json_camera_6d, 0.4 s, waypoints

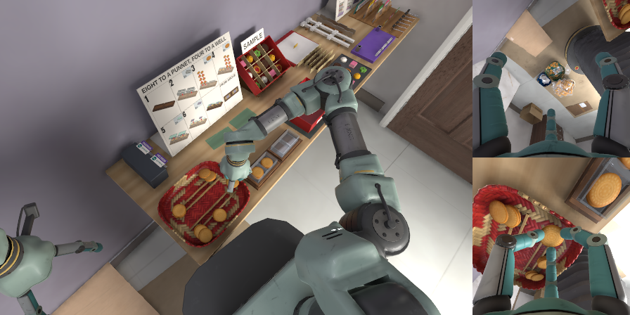R -13 77 901, -9 49 86, 75 60 -27, 31, tips 0 -21 145, 22 12 145, -21 12 145. L -354 230 520, -5 53 85, 77 -52 37, 142, tips 0 82 147, 71 -41 147, -71 -41 147. Base. Camera 873, 5 -53 -85
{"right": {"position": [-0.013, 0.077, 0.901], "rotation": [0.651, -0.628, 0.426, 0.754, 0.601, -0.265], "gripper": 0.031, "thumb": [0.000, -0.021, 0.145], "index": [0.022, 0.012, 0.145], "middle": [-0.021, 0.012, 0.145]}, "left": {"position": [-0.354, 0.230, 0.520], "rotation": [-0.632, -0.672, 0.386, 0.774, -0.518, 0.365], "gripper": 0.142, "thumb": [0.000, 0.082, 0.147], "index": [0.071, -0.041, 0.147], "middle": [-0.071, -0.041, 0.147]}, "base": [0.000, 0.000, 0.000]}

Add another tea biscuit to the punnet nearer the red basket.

{"right": {"position": [0.036, 0.054, 0.918], "rotation": [0.651, -0.627, 0.428, 0.756, 0.585, -0.292], "gripper": 0.016, "thumb": [0.000, -0.019, 0.144], "index": [0.019, 0.011, 0.144], "middle": [-0.017, 0.010, 0.144]}, "left": {"position": [-0.355, 0.230, 0.520], "rotation": [-0.631, -0.673, 0.385, 0.774, -0.517, 0.366], "gripper": 0.142, "thumb": [0.000, 0.082, 0.147], "index": [0.071, -0.041, 0.147], "middle": [-0.071, -0.041, 0.147]}, "base": [0.000, 0.000, 0.000]}
